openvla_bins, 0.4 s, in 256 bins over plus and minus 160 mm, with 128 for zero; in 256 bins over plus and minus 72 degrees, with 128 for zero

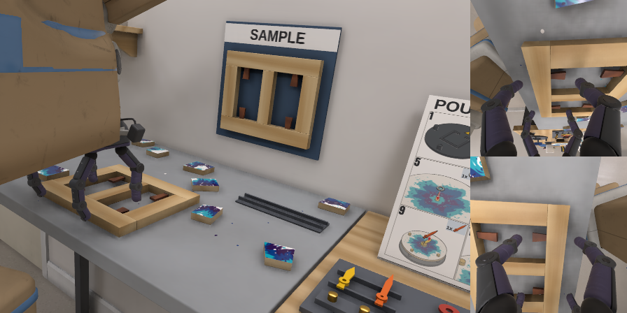R -212 80 628, 4 98 19, -56 18 -81, 88, tips 0 -53 146, 0 52 147. L -320 48 695, 19 98 9, 56 -18 81, 88, tips 0 53 146, 0 -52 146. Base. Camera 1125, 10 -95 -28

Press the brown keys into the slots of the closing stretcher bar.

143 94 151 132 119 132 174 128 128 128 128 127 129 137 97 145 132 119 133 174 128 128 128 128 128 128 128 128 128
